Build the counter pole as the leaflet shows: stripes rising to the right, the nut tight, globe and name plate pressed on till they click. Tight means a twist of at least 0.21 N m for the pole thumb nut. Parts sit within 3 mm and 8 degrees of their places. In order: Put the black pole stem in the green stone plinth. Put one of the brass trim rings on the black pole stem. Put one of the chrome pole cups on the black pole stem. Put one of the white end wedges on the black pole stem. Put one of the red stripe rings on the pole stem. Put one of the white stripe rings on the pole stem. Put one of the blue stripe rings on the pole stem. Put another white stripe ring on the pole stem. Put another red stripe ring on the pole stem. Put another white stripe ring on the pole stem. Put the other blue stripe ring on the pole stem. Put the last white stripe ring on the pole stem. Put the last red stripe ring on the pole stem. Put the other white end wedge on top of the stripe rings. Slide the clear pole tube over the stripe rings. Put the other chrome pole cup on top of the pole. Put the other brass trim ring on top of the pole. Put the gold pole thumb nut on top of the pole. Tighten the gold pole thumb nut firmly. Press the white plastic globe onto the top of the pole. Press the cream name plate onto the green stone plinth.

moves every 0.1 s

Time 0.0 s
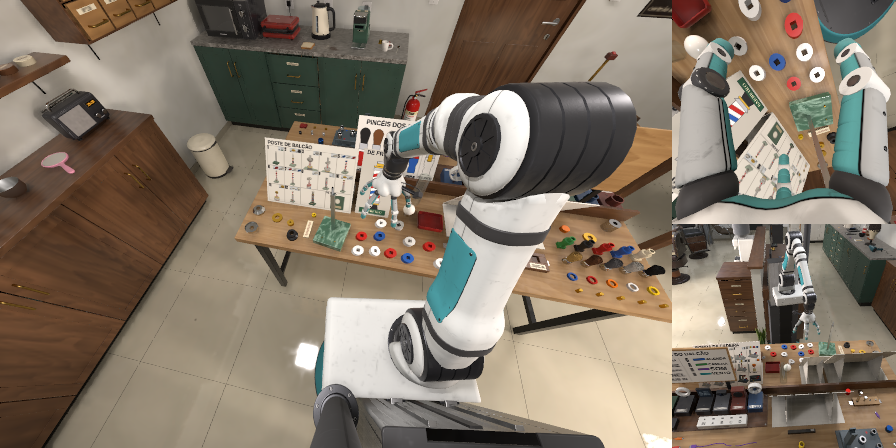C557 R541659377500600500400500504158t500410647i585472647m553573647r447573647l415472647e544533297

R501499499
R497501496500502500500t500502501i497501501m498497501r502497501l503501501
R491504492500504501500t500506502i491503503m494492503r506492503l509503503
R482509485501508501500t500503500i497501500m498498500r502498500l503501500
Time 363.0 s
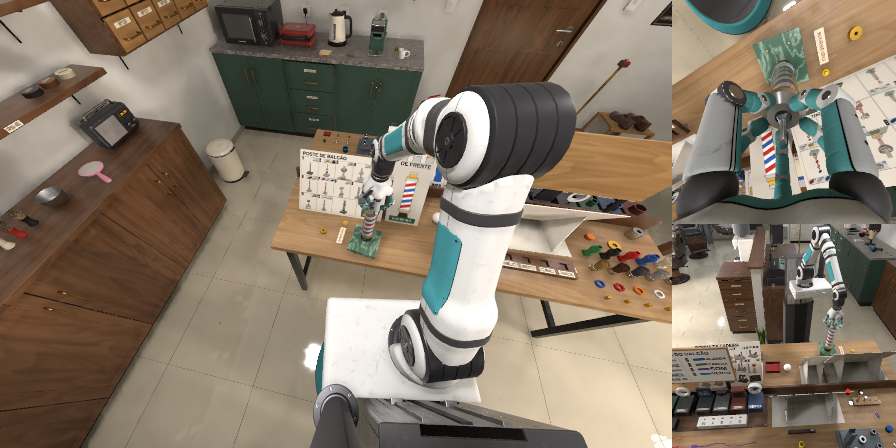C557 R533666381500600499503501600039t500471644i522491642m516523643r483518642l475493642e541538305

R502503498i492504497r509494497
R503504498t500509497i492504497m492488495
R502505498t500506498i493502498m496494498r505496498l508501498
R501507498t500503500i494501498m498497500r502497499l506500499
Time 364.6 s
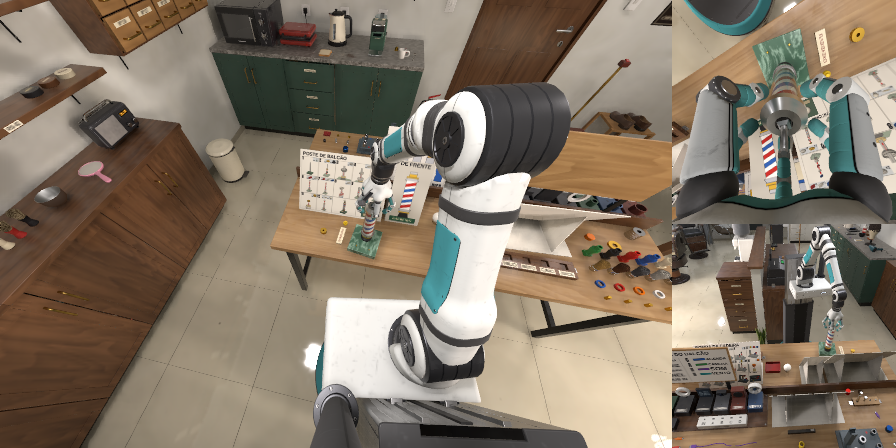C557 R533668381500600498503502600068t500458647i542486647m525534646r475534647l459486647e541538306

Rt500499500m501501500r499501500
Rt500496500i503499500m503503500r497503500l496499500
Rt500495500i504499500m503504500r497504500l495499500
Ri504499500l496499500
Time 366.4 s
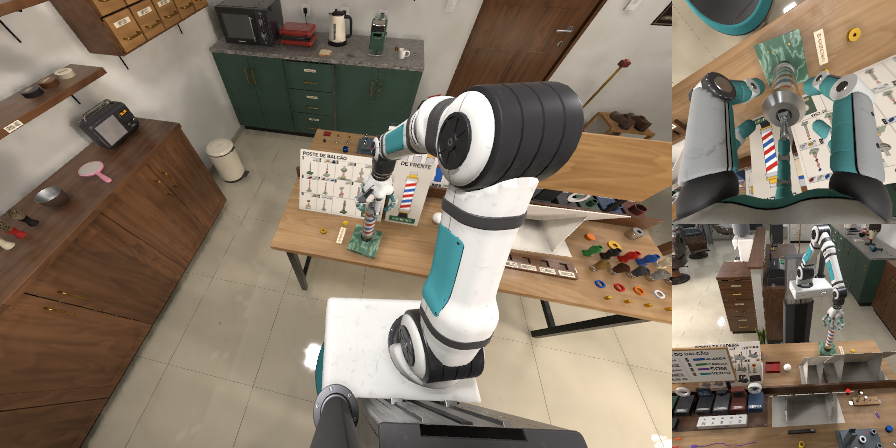C557 R533663381500600498503502600080t500452647i546485647m528539646r472539646l454485647e542536302

R514470493500504500500
R526478489500508500500
R538488484500512500500
R546496480500514500500
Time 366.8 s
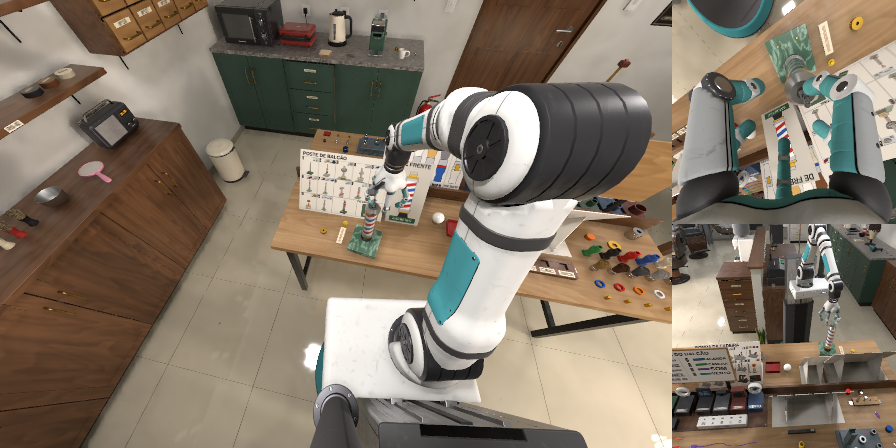C557 R543653377500600499514501599080t500452647i546485647m528539646r472539646l454485647e545532294

R551501477499515500500
R553502477499516500500
R553502477500516499500
R552503477500516499500
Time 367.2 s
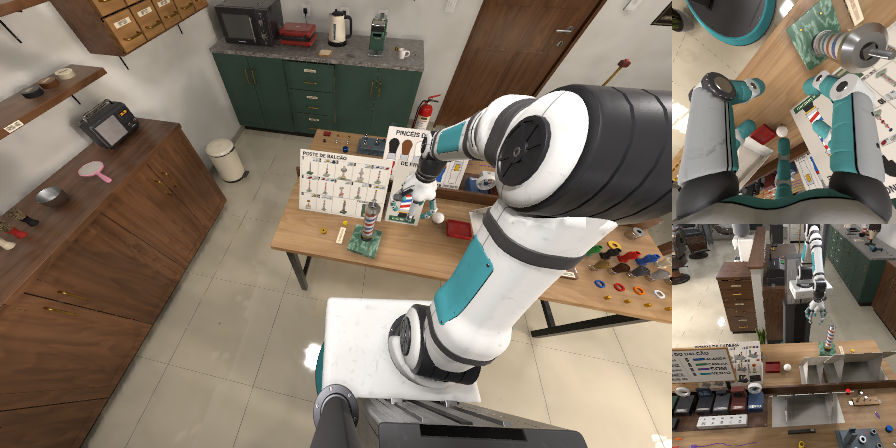C557 R565654367499600499537502593080t500452647i546485647m528539646r472539646l454485647e550531288

R551502477500516499500
R551502477500516499500
R551502477500516499500
R551502477500516499500
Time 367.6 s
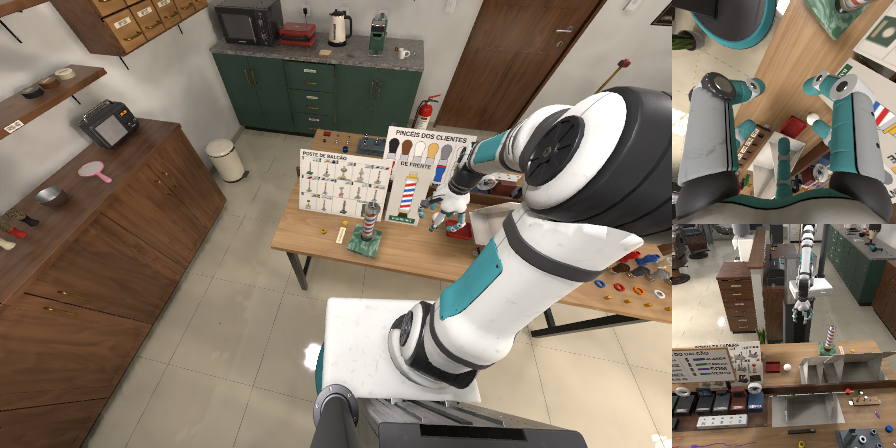C557 R586655358499600499558502582080t500452647i546485647m528539646r472539646l454485647e555530285

R551502477500515499500
R551502477500515499500
R548502478500515499500
R544502480499514499500
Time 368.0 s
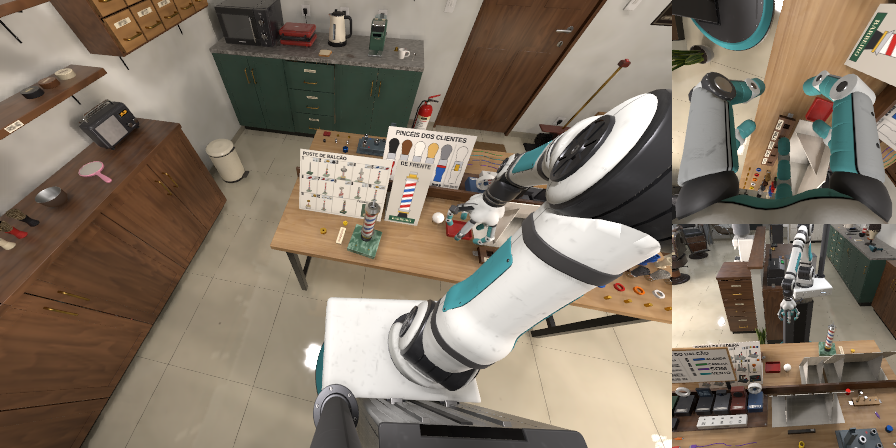C557 R608656349499600500575501566080t500452647i546485647m528539646r472539646l454485647e561531284

R534502485499511499500
R523501491500507499500
R511500495500503499500
hold
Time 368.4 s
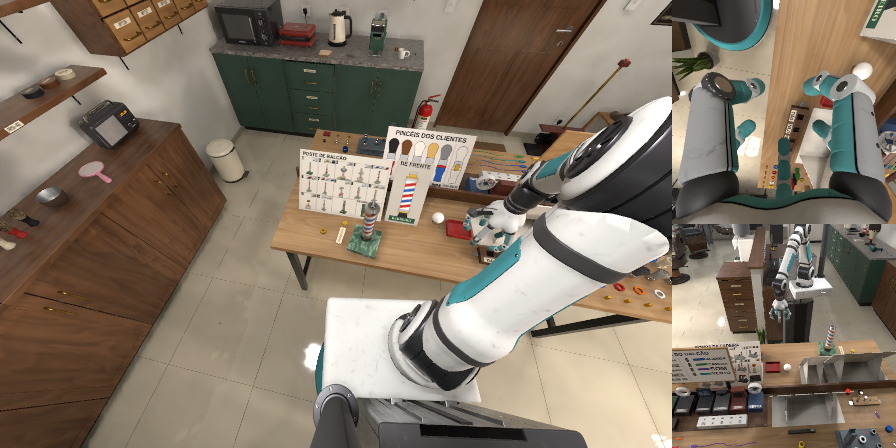C557 R618657344499600499582501557080t500452647i546485647m528539646r472539646l454485647e565532285

hold
hold
hold
hold
R499499500
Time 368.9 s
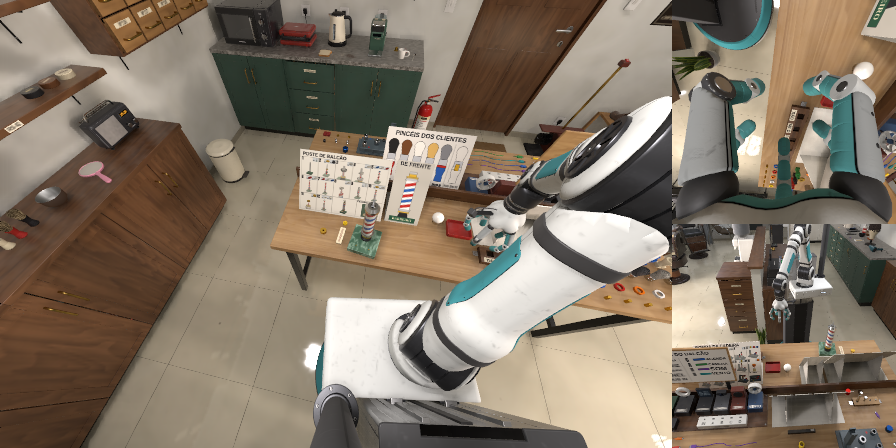C557 R618657344499600499582501557080t500452647i546485647m528539646r472539646l454485647e565532285

hold
hold
hold
B501498500
B504491500
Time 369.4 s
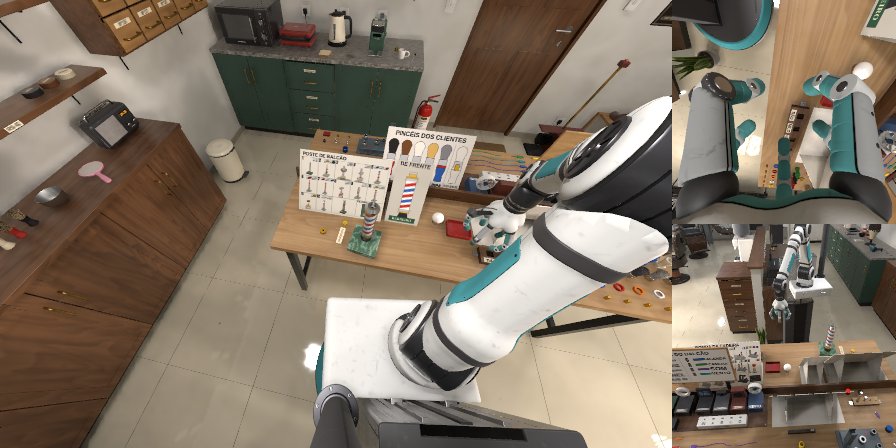C557 R618657344499600499582501557080t500452647i546485647m528539646r472539646l454485647e565532285

B509481500
B514471500
B518463500
R502501501 B522455500
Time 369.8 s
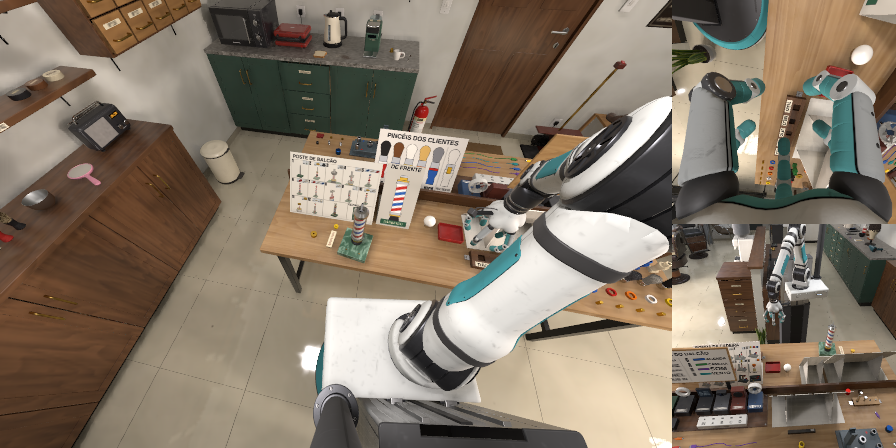C557 R619657344499600499582501557080t500452647i546485647m528539646r472539646l454485647e563532284

B525449500
B527444501
B528440501
B529438500
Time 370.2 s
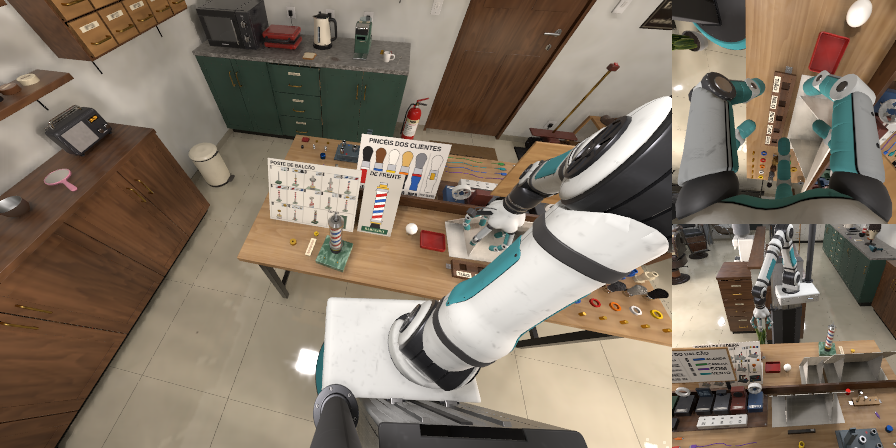C557 R618657344499600499582501557080t500452647i546485647m528539646r472539646l454485647e562532283

B529439500
B529440500
B528443500
B525448500
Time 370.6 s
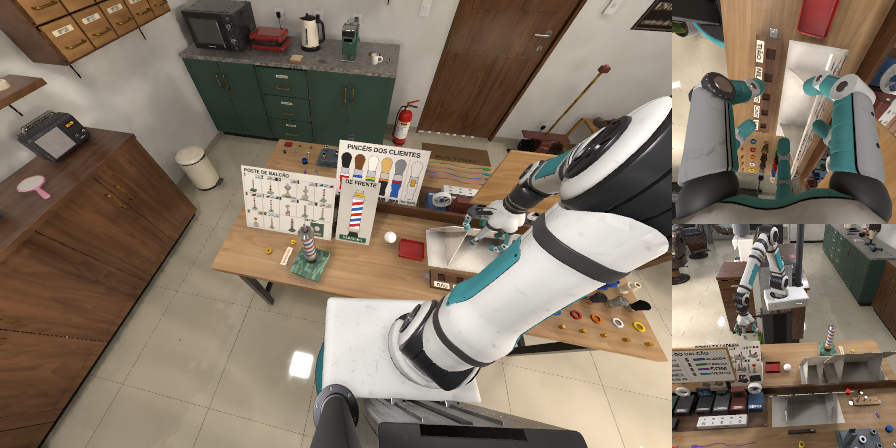C557 R618657344499600499582501557080t500452647i546485647m528539646r472539646l454485647e562532283

B522455500
B518462500
B514470500
B510480500
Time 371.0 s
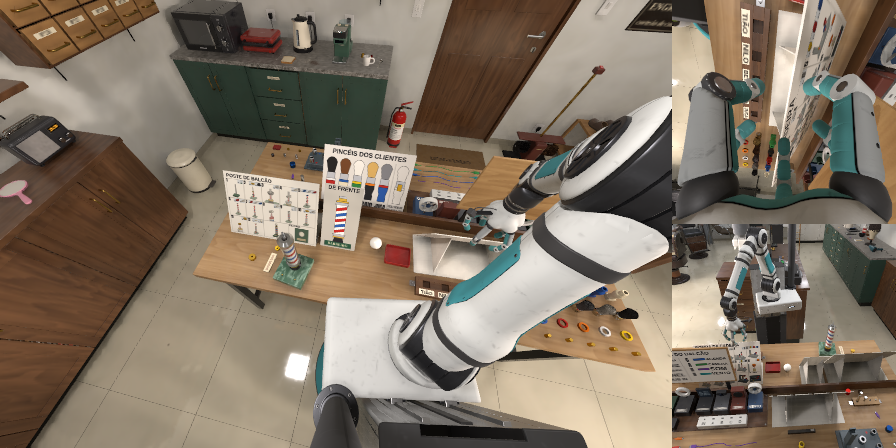C557 R617657344499600499582501557080t500452647i546485647m528539646r472539646l454485647e563532284

B505490500
B501493500
B498486500
B497473501
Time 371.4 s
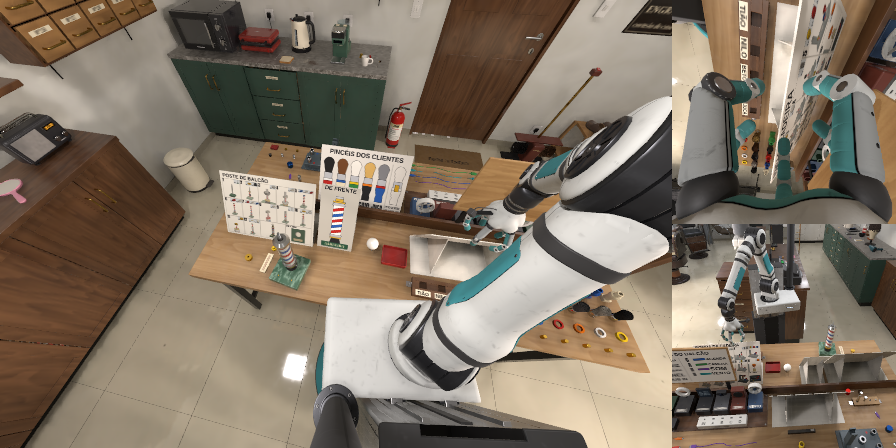C557 R619656344500600499582501557080t500452647i546485647m528539646r472539646l454485647e566532285

B496461501
B495452500
B494447500
B494447500
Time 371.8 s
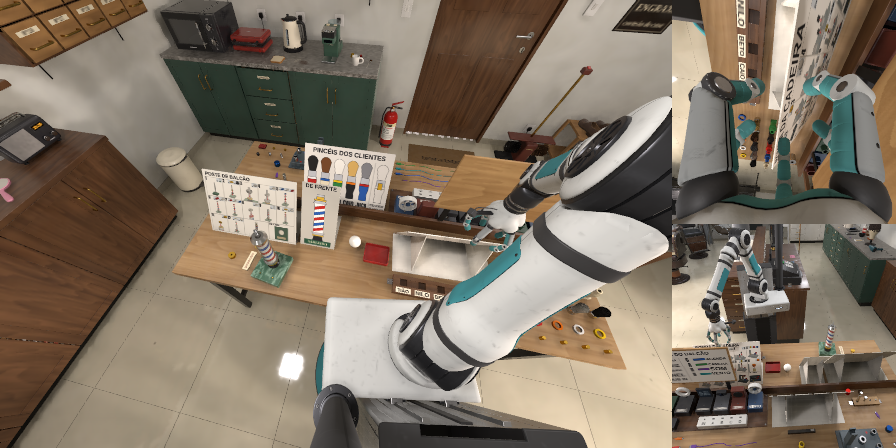C557 R618657344499600499582501557080t500452647i546485647m528539646r472539646l454485647e562532285

B495452500
B496460500
B497471500
B499485500
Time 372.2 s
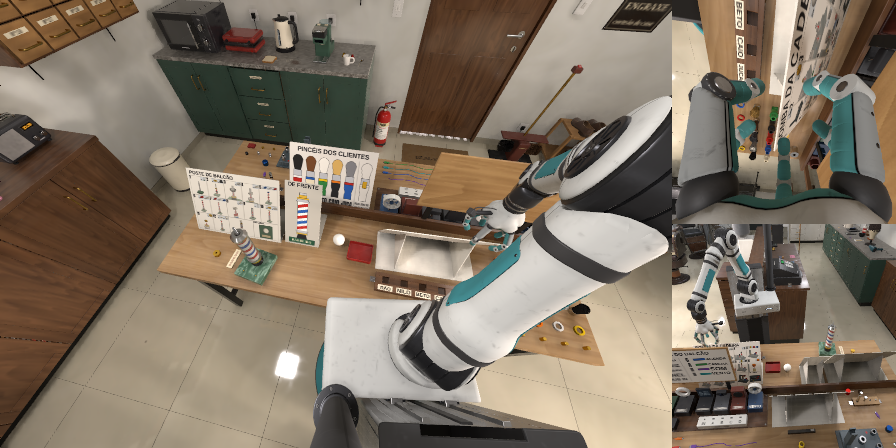C557 R617657344499600499582501557080t500452647i546485647m528539646r472539646l454485647e563532285

hold
hold
hold
hold
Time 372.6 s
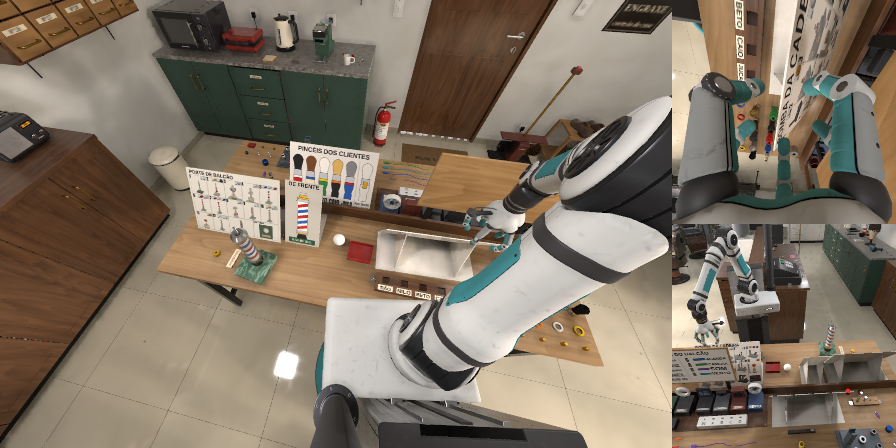C557 R618657344499600499582501557080t500452647i546485647m528539646r472539646l454485647e565532285

hold
hold
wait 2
Rt500497501i505498501m502503501r498502501l495498501
Rt500486503i519494502m508511503r492511503l481494502
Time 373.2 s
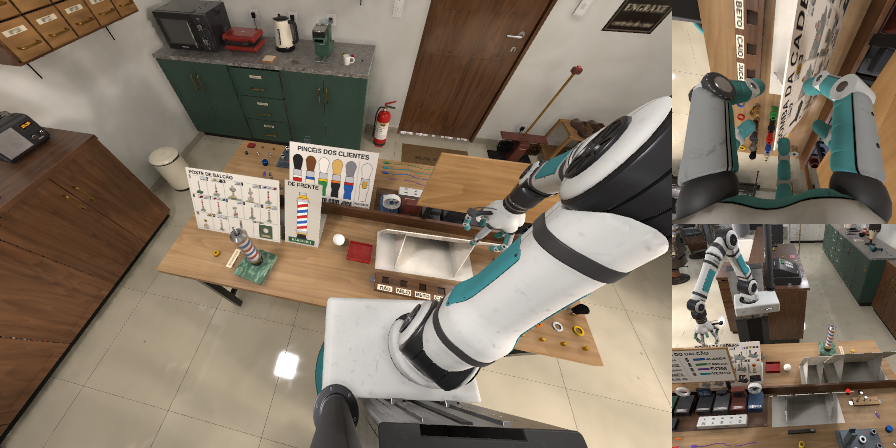C557 R618657344499600499582501557081t500452647i546485647m529539647r472539647l454485647e565532285

Rt500471503i539487499m514519503r484522503l461487499
Rt500466500i558481484m520528500r479529500l442481484
Rt500473497i543486485l456486485
Ri528491484m511516497r490514497l472491484
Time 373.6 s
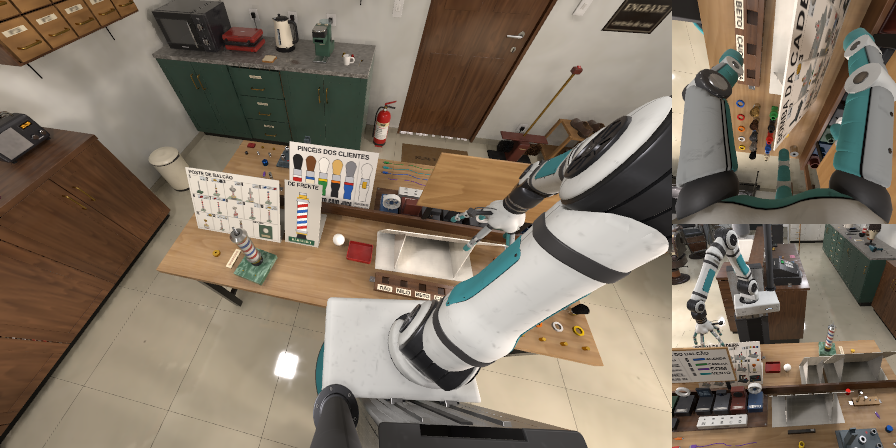C557 R618657344499600499582501557149t500416649i600467639m548566649r451567649l400467639e565532285

Rt500493498i513496490l488496490
Rl495498495
Rt500500499m500500499r500500499l498499498
R504500499500501500500t500502499
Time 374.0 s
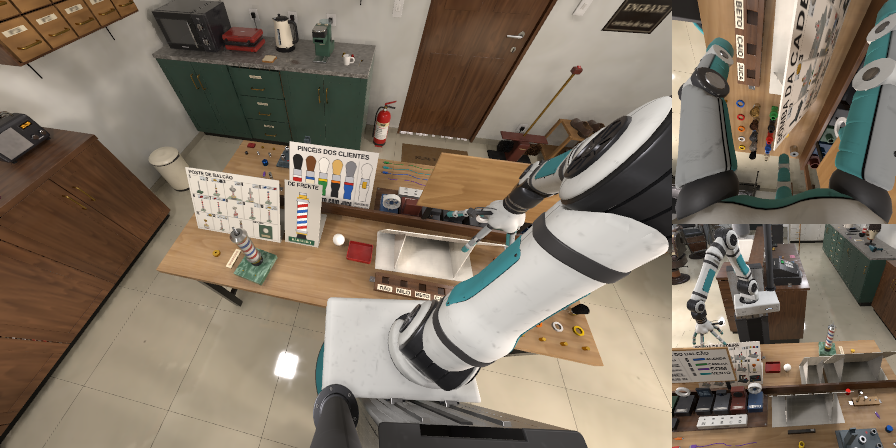C557 R618657344499600499582501557158t500410647i613463629m552572647r448572647l392465633e565532285

R510500499500503500500t500501500m501500500r500500499l495499496
R520501498500505500500t500504500m499498500r501498500
R531502497500507500500t500502501m499499500r500499500
R538502497500509500500t500506502i499500501m497496502r503497502l498499498
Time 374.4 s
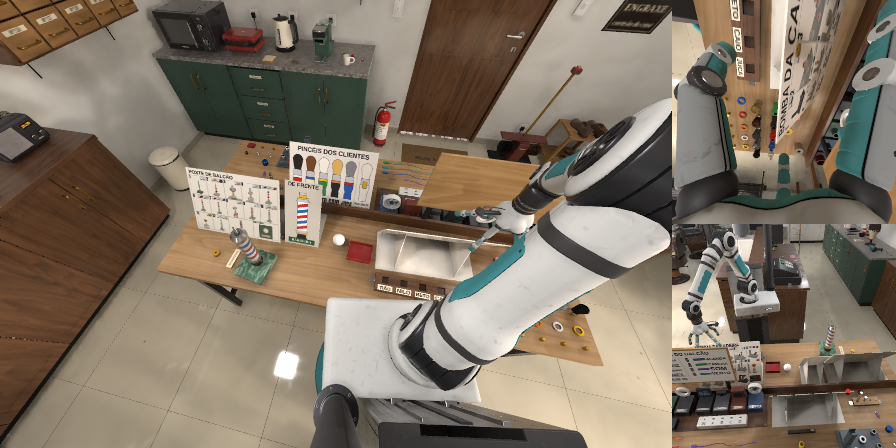C557 R626658344499600499586501552158t500414647i613463629m551570647r449570647l389464631e570534287

R541502498500510500500t500501500i499500500m500500499r501499500l498499498
R542502498500511499500t500504499m498497499r503497499
R543503497500511499500t500505499m497495499r504495499
R542503497500511499500t500509499m495493499r505493499
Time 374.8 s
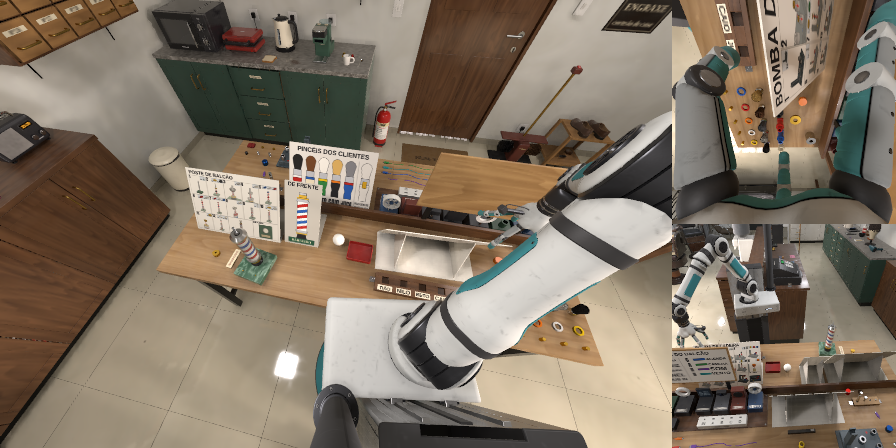C557 R644659343499600499593501537148t500418647i609464633m549567647r452567647l388464630e580539291

R542503498501510499500t500509500m494492500r506492500
R542502498501510499500t500508500i504499496m494491500r506491500
R542503498500511499500t500506500m494491500r506491500
R540508498500511499500t500505500m493491500r506491500
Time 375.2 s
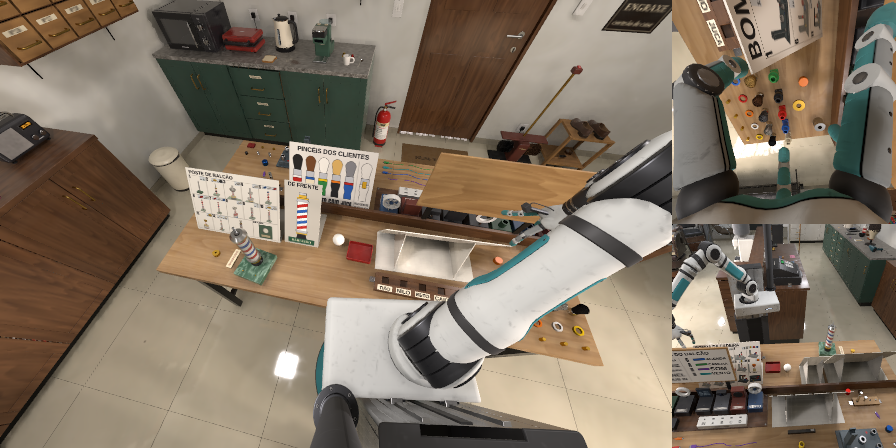C557 R662661343499600500597501522125t500429647i608465633m542557647r459556647l387464629e590546294

R538515498500511499500t500505500m493492500r506492500
R536524498500512499500t500506500m493491500r506492500
R534533498500513499500t500508500m497496500r503496500
R532538499501513499500t500508500m497495500r503495500
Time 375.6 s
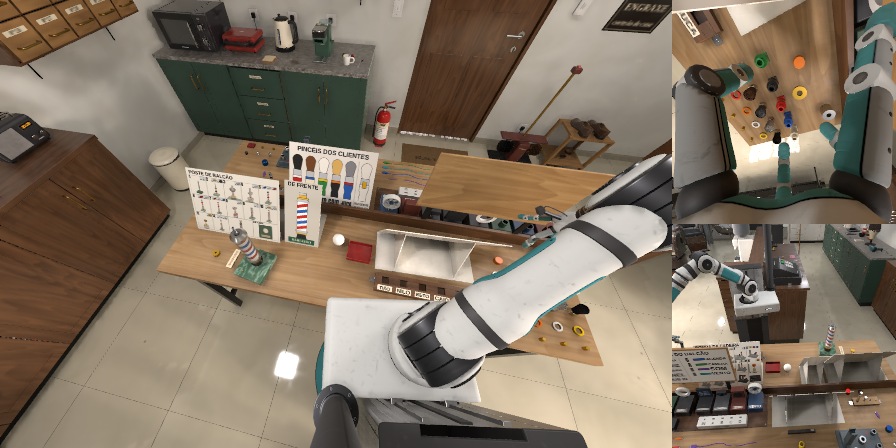C557 R678671342499600499600501505104t500436647i608465633m534547646r466547647l387464629e603558297

R532539498501513499500t500508500m497495500r503496500
R532539498500513499500t500508500m495493500r505493500
R533540498500513499500t500509500m494492500r506492500
R532539498501512499500t500510500m493491498r507491499
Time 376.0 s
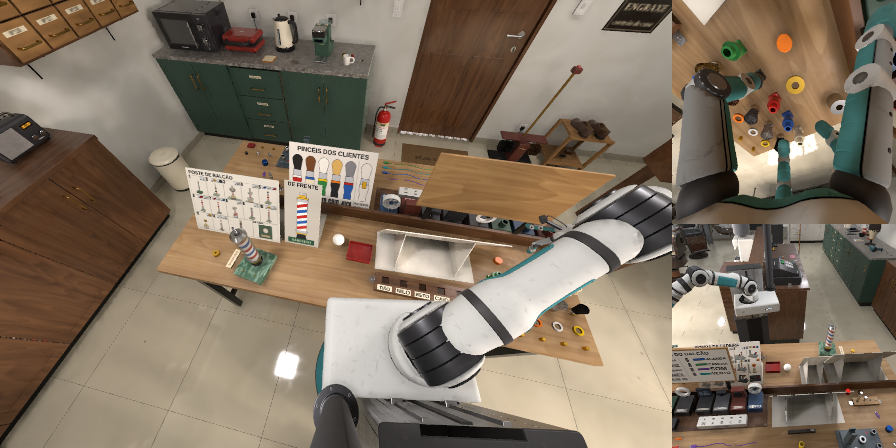C557 R693688342499600499599501485087t500446647i608465633m530541647r470541647l387464629e615576300

R531538497501512499500t500510499m497496500r506492496
R525534497500511499500t500511495m498497499r503496498
R517528498500508499500t500505498m497496496r503496496
R509519500t500504496m497495495r502498497
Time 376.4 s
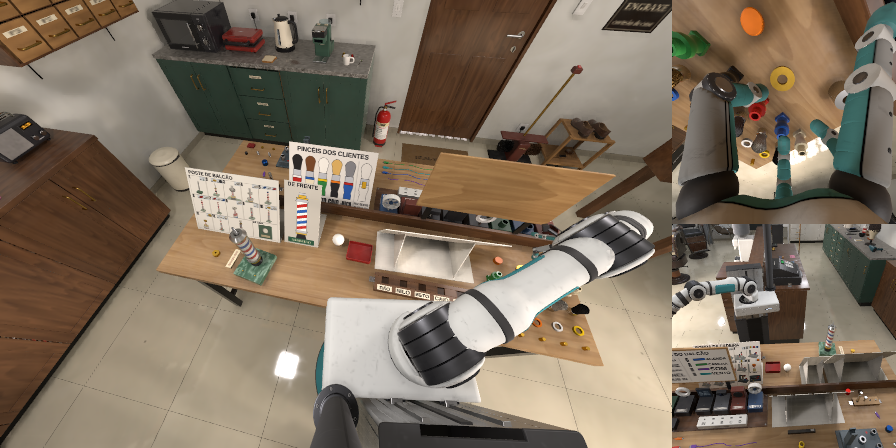C557 R704703341499600499595501470068t500459643i608465633m525535645r476534644l387464629e622596301

R503510500501501499500t500502500m498498500r502498499
R501504500t500507497i502499498m497496500r503496498l502501502
Rt500500501i504498496m500500499r500499500l500500499
Rt500503499i503499497m497496497r502497498l501500501
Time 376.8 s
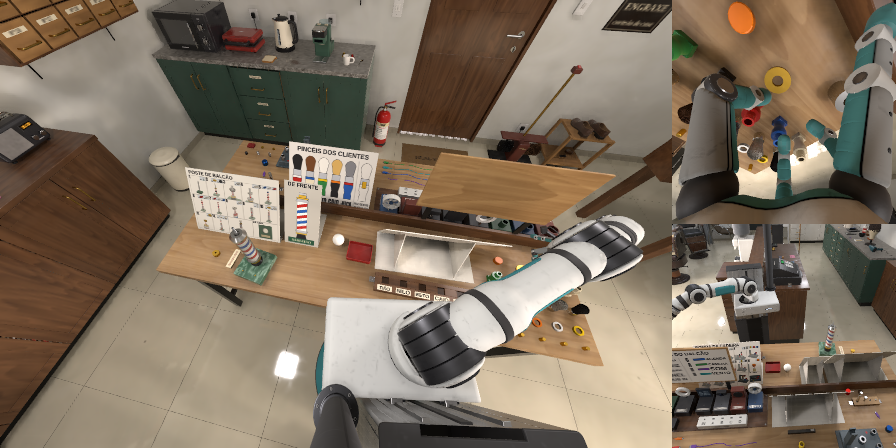C557 R705707341499600500595501469058t500463642i608465634m522531643r478530641l388464631e623599301

Rt500498499i504499496m501501498r499502500l498499498
hold
Rl498499498
Rr499501500
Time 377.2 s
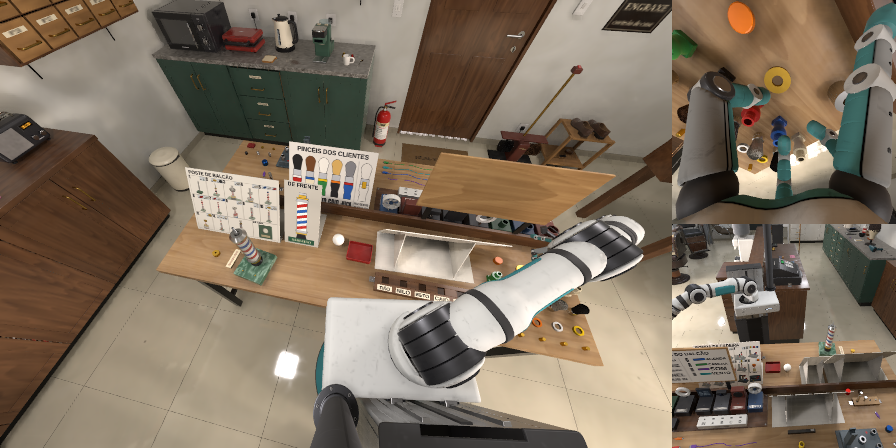C557 R705707341500600500595500469062t500461641i608465634m523531641r477532641l387463629e623599301

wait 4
R498498498
hold
hold
hold
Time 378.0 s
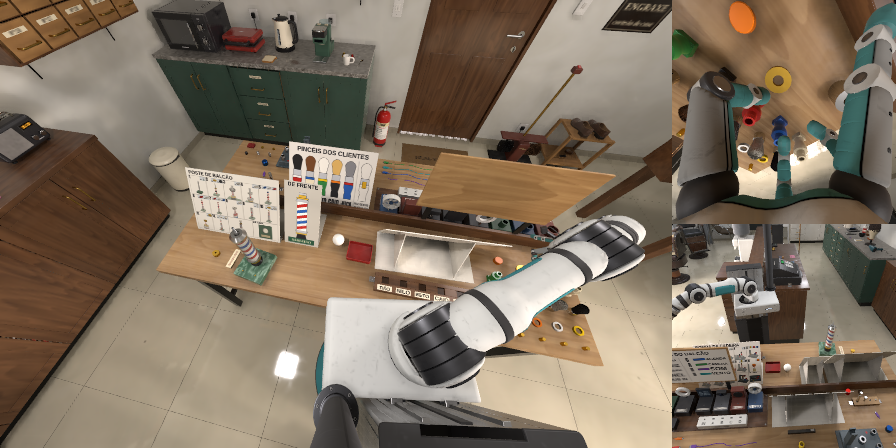C557 R705706341500600500595500469062t500461641i608465634m523531641r477532641l387463629e623598301

R496499500
R493500501
R491502501500499499500
R489504501
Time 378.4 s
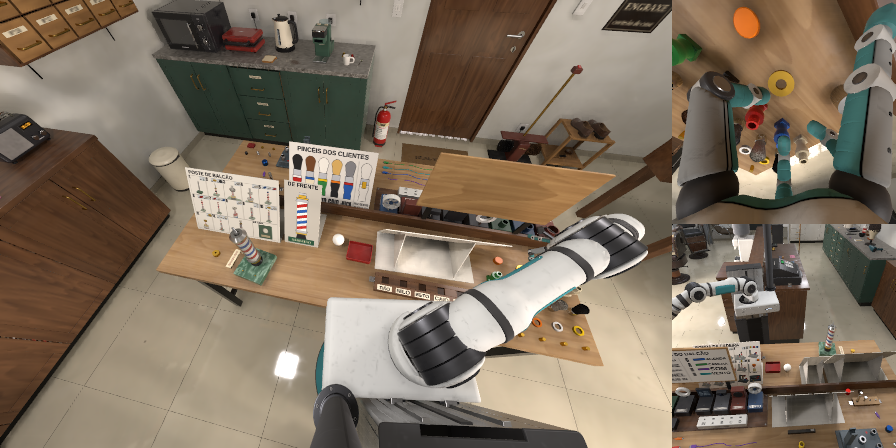C557 R702707342500600500595500470062t500461641i608465634m523532641r477532641l387463629e622596301

R491507501
R494511501
R497516500
R499519499
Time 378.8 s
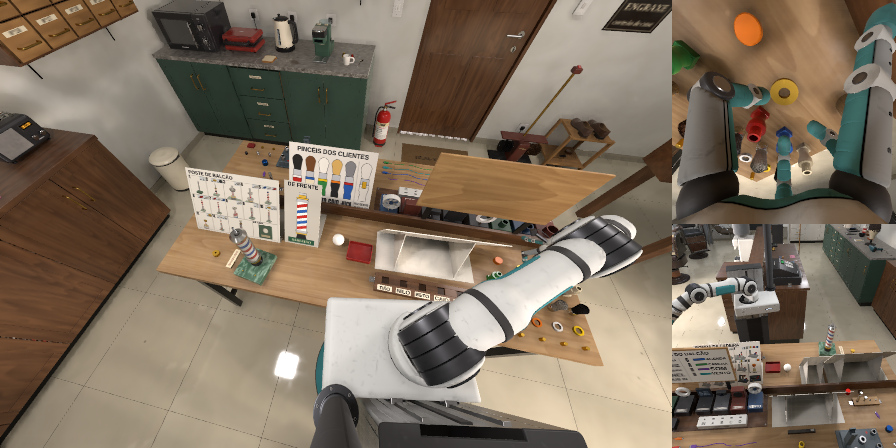C557 R700714342500600500595500470062t500461641i608465634m523531641r477532641l387463629e622598302

R499520498
R499520498
R499515499
R499509500
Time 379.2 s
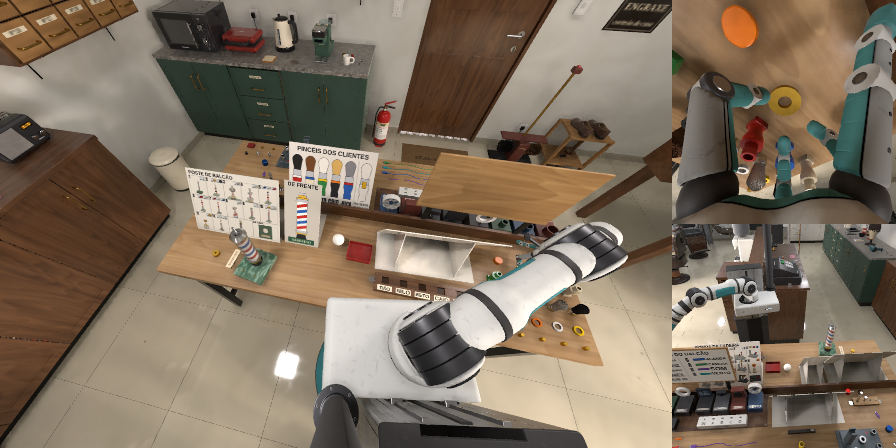C557 R701721342500600500595500470062t500461641i608465634m523532641r477532641l387463629e623604302

R499504500
hold
hold
hold
hold
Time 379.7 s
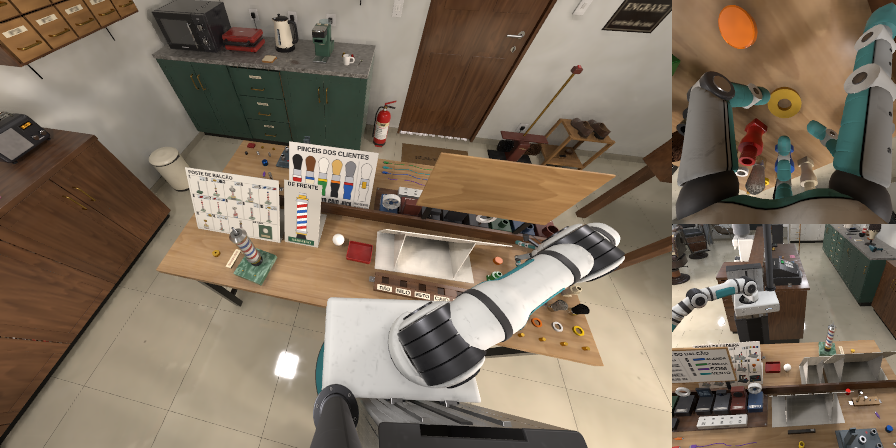C557 R700722342500600500595500470062t500461641i608465634m523532641r477532641l387463629e623605303

R500503499500499500500
R500509499
R500516499
R499520499
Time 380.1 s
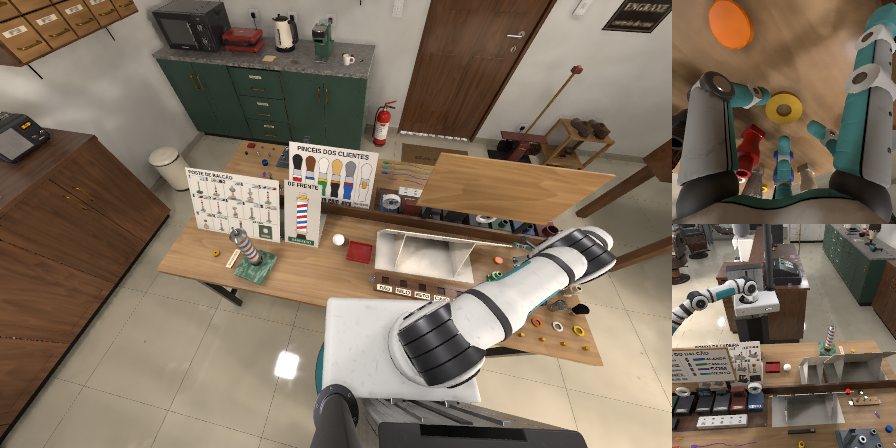C557 R701727342500600500596500471062t500461641i608465634m523532641r477532641l387463629e623610303

R499517499
R500510499500500500500t500502497i505498495m499499498r501499498
R499505499t500504495m498498497r502497497
R499505499t500504498i504499496m498497499r502497499l501500501
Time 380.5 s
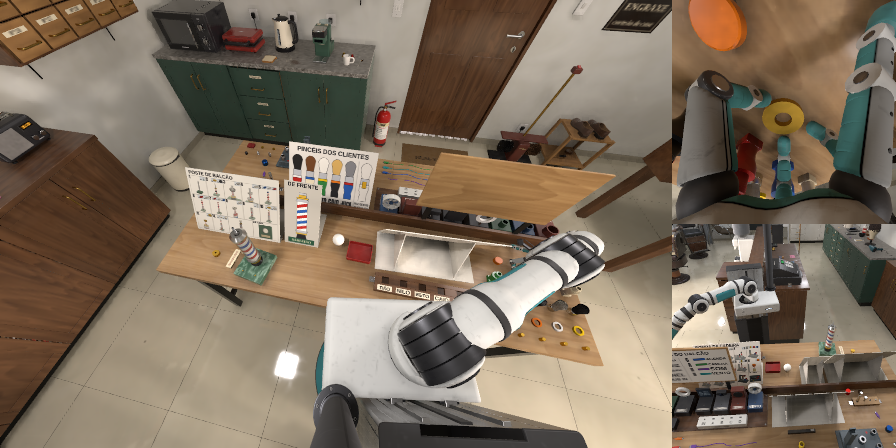C557 R701732342500600500596500471057t500464637i609464633m522530638r478530638l387463629e624615303

R498505500t500508497i501500499m496494498r504494498l503501503
R498505500t500511496i497501502m494491497r506492497l507502506
Rt500509496i495502504m495493497l507503507
R497504499i495502504l507503506
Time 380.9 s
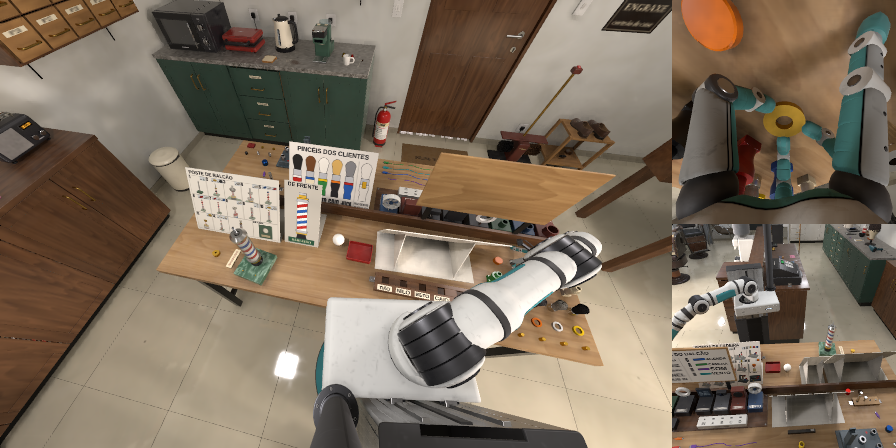C557 R702732342501600500596499471045t500471635i603467638m518525636r481525636l393465635e624617303

Rt500506496i497501502m497496497r504495497l506502505
Rl505502504
Rt500506495m496495496r505495496l504501503
Rt500507495i498500502m496495496
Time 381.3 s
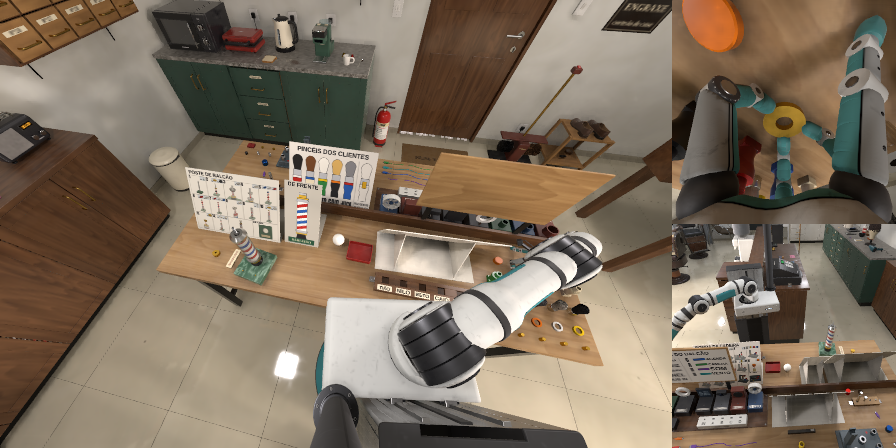C557 R702732342500600500596500471045t500471634i602467638m518525635r481525635l396467637e624617303

Rm496495496r504494496
Rt500506496
R497501499
R497499499
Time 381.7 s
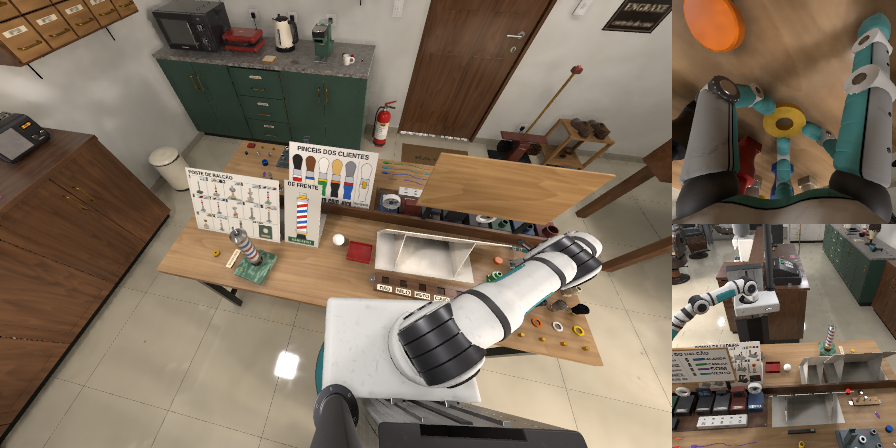C557 R701732342499600500596501471045t500471633i603467638m518525635r481525635l397467638e624617303

R498496499i495501503
R498491499
R499487499
R499486499i495501503
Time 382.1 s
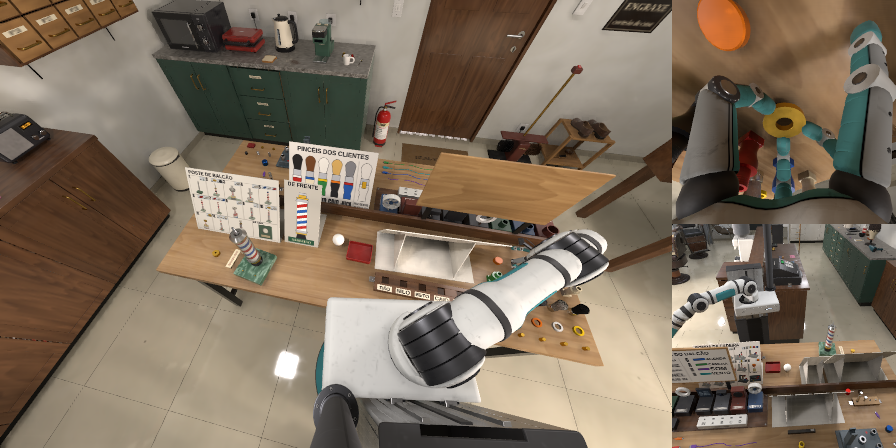C557 R701729342500600500596500471045t500471633i599468641m518525635r481525635l400467640e624613303

R499488500i495501503
hold
hold
R500498499
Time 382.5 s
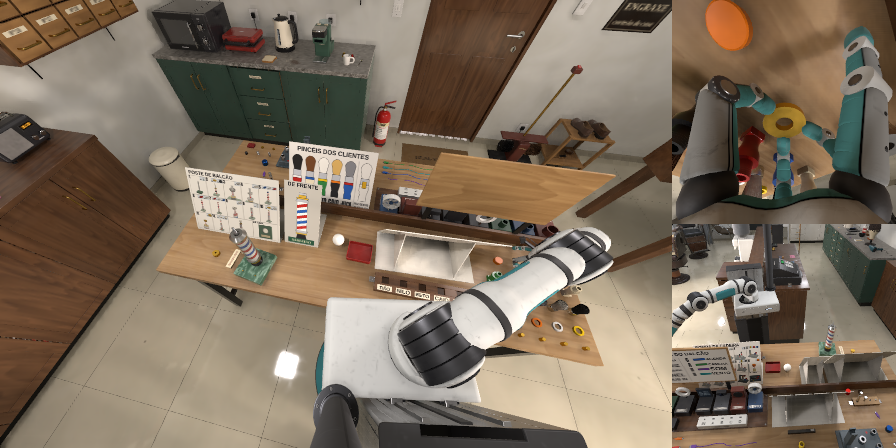C557 R701727342500600500596500471045t500471633i594469643m518525635r481525635l400467640e623611303

hold
hold
hold
R499495499
R498491499
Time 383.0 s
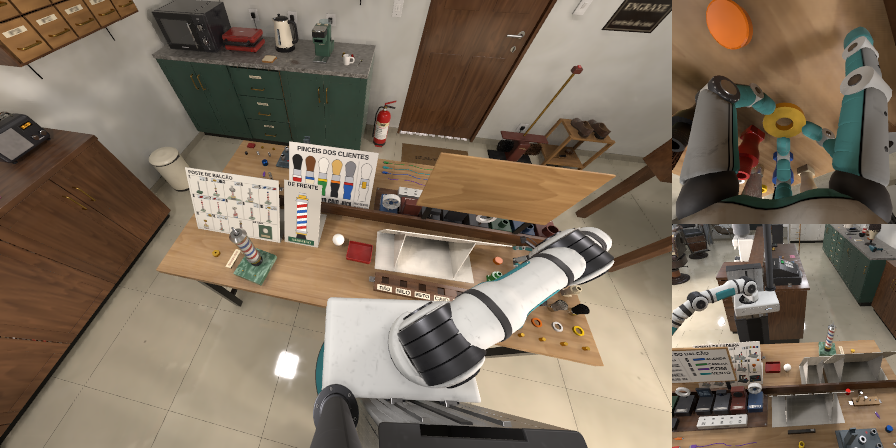C557 R701726342500600500596500471045t500471633i594469643m518525635r481525635l400467640e623611303

R499481499
R498472499
R498461500500499500500
R494456500500497500500
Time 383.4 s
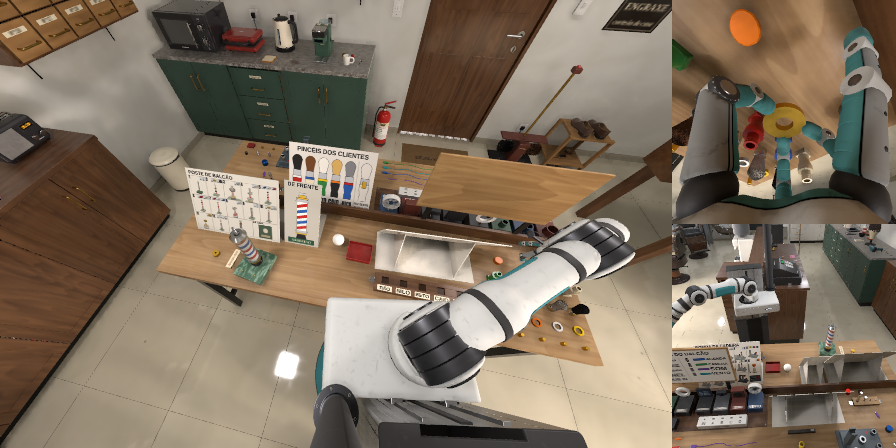C557 R700714342500600500596500472045t500471633i594469643m518525635r481525635l400467640e622601302

R486452500500494500500
R478452500500490501500
R472452500500487501500
R468452499500485500500
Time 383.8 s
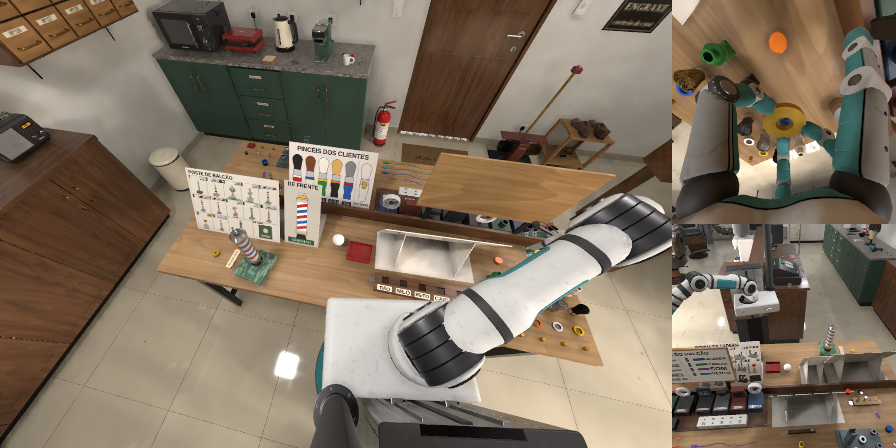C557 R691694343500600500599500487045t500471633i594469643m518525635r481525635l400467640e616580301

R466452500500484500500
R465452501500484501500
R466453501499484501500t500505498i499501500m495495496r505495496
R465454501499484501500
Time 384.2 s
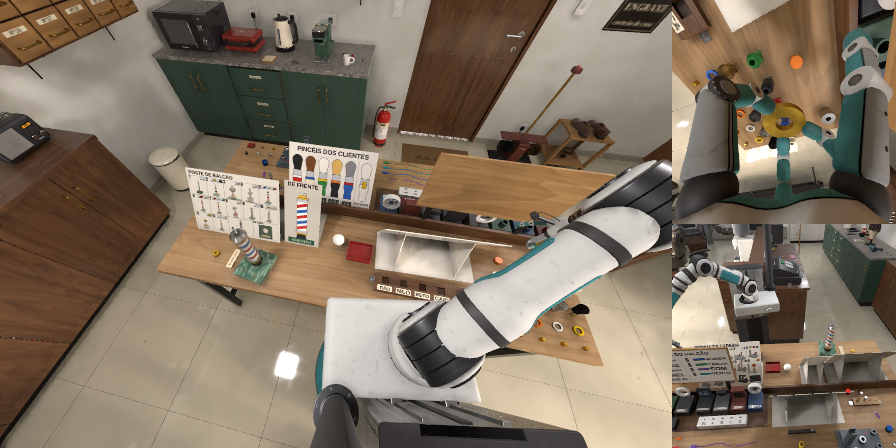C557 R677674343500600500599500511044t500470633i593470644m518524634r481524635l400467640e604560298

R463458500500484501500i498501501
R460463500500484501500t500506497i497501501
R455473501500484501500
R450484501500484501500
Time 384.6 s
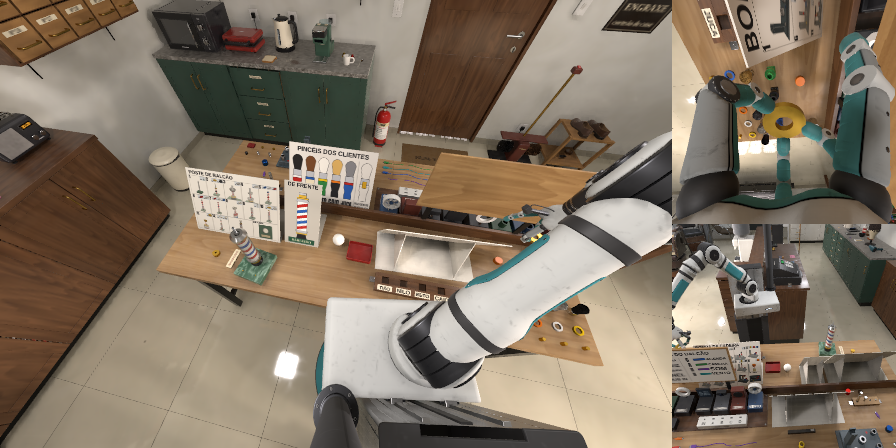C557 R659661344500600500594500534044t500470634i590471645m518524634r481524634l400467640e590546294

R445493501500484500500
R442497501499484500500
R441498501499484501500
R442498501500484501500
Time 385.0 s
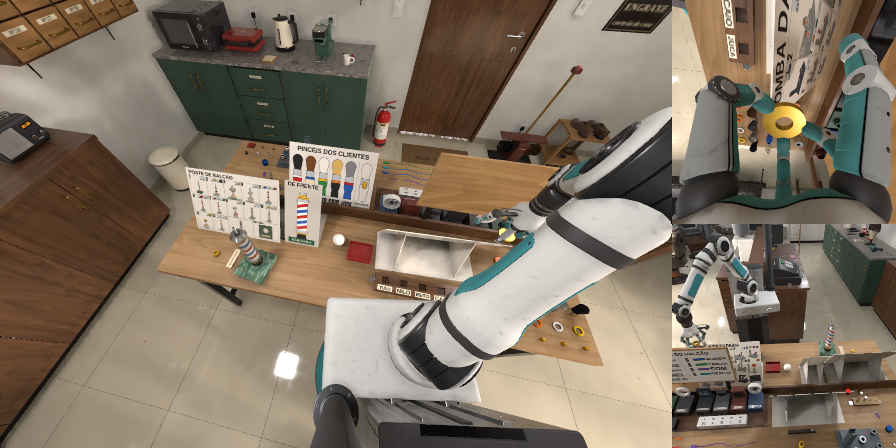C557 R635660345500600500583500555044t500470634i590471645m518524634r481524634l400467640e576537290

R442499500500484501500
R442499500500484501500
R442499500500484501500
R443500501500485500500
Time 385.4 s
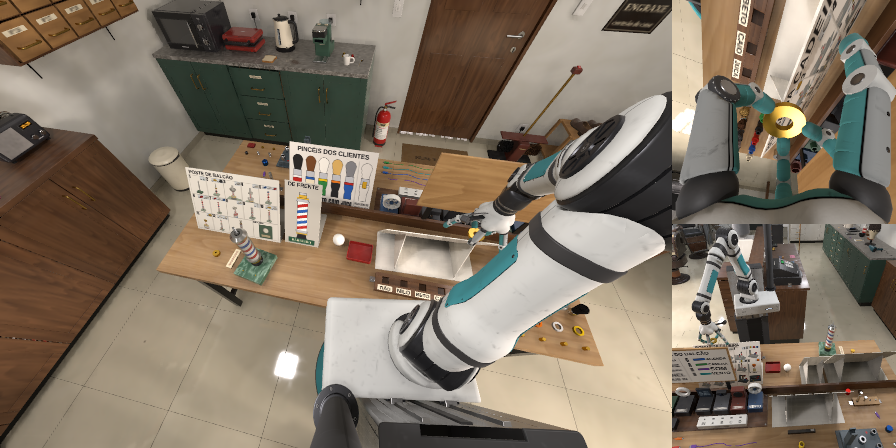C557 R610660345500600499568500574044t500470634i590471645m518524634r481524634l400467640e564532285

R443499501500485501500
R443499501500484501500
R444499501500484501500i499500500m496496497
R444499502500484501500
